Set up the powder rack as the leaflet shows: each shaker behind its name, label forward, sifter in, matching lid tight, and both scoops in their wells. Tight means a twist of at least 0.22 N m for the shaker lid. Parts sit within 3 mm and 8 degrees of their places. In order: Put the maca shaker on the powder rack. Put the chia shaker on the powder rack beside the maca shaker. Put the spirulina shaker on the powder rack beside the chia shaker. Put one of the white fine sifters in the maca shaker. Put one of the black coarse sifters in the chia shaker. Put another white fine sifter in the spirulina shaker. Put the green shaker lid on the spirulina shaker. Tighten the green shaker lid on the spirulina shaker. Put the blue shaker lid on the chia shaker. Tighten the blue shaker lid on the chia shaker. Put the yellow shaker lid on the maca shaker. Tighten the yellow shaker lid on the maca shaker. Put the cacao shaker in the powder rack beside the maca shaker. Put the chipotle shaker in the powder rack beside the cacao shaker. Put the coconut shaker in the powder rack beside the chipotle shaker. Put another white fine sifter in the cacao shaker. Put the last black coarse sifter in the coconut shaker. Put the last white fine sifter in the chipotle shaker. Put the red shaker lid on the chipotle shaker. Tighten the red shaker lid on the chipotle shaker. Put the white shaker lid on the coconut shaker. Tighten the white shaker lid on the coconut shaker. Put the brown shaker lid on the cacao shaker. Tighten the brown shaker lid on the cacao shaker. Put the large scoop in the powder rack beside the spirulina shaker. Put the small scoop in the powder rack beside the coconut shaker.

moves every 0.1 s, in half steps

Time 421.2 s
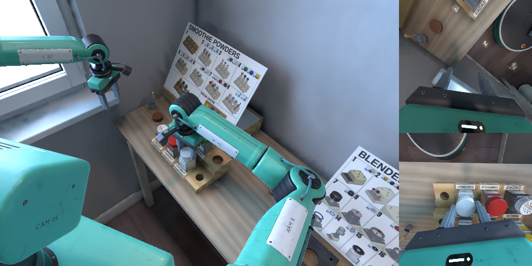C549 R492682383500600500428500570047e563642325 L422662427501600500465500406062e345586378

R501500498502592499500
R499500498500592500500
R499500498501592502500
R499502498502590501500
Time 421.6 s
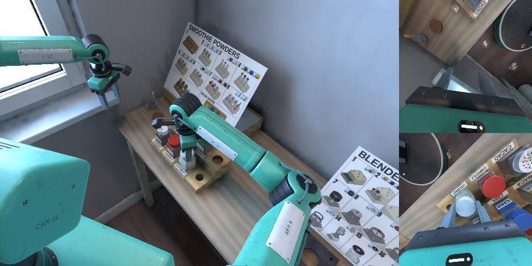C549 R492682383500600500490500600047e562646324 L422662427501600500465500406062e345586378

R499502498500580500500
R500500500500562500500
R499500498500540500500
R501500498
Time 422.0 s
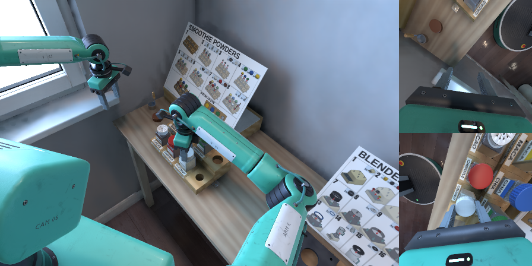C549 R492682383501600500530500595047e561649324 L422662427501600500465500406062e345586378

hold
hold
R501500498502500499510
hold
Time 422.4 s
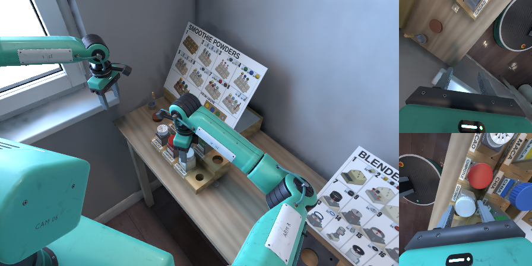C549 R492682383501600500531500595057e561649324 L422662427501600500465500406062e345586378

hold
hold
R501498498501488502500
R499496498501468502500e509474504
R499496498500442500500e515456508
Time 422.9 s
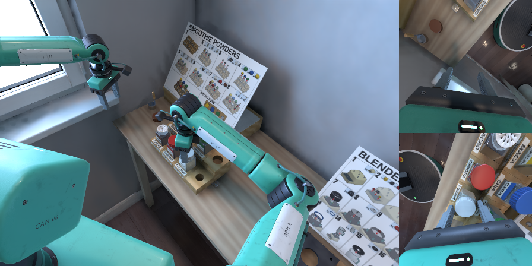C549 R492682383500600500523500597057e562647324 L422662427501600500465500406062e345586378

R501496498500416500500
R501498498500400500500
R501498498500396500500
R503498497500398500500
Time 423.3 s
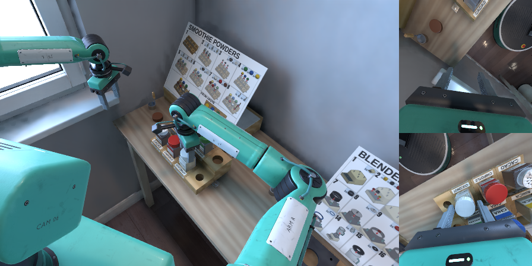C549 R492682383500600500460500592057e564641325 L422662427501600500465500406062e345586378

R501496496500396500500
R501496498500398500500
R501498498500398500500
R501500498500396500500
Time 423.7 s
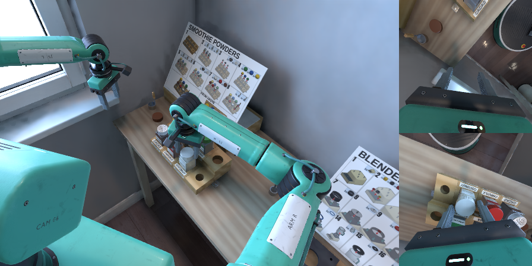C549 R492682383500600500404500527057e565637326 L422662427501600500465500406062e345586378

R501498498500396500500
R501498498501396502500
R499498498501398502500
R499498498500398500500
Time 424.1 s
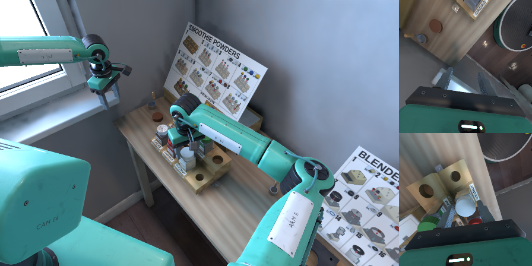C549 R493682383500600500414500449057e566633326 L422662427501600500465500406062e345586378

R501498498500398500500
R501498498500396500500
R501498498500396500500
R499498496500398500500
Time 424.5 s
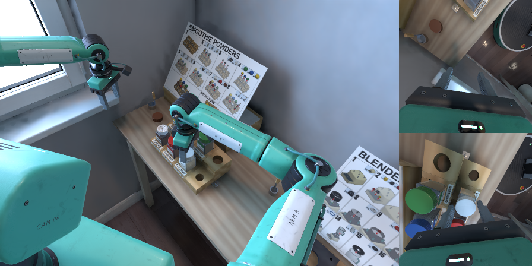C549 R493682383500600500475500403057e566630326 L422662427501600500465500406062e345586378

R499498496500398500500
R499498498500396500500
R501498498500398500500
R501498498500396500500
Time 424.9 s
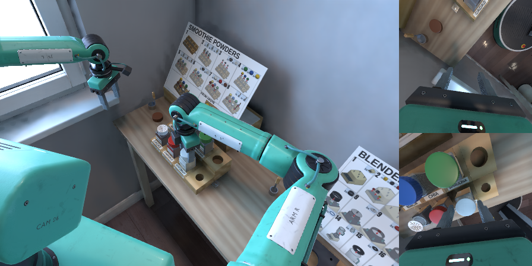C549 R492682383500600500552500415057e566628327 L422662427501600500465500406062e345586378

R501498498500398500500
R501498498500396500500
R501498498498396501500
R501498498498396501500
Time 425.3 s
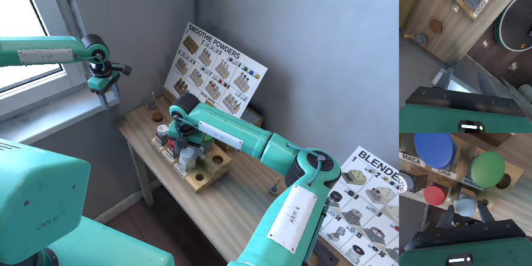C549 R492682383500600500595500468057e567626327 L422662427501600500465500406062e345586378

R501498498500398500500
R501498498502410499500
R501496498500428500500
R501498498500454500500
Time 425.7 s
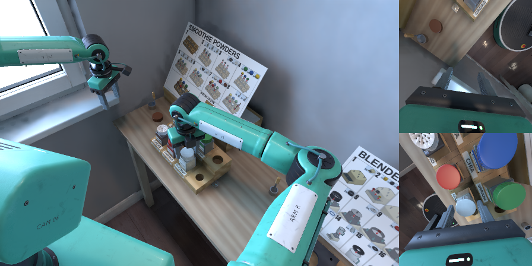C549 R492682383500600500590500543057e567624327 L422662427501600500465500406062e345586378

R501498498500482500500
hold
hold
R501498498500502500497
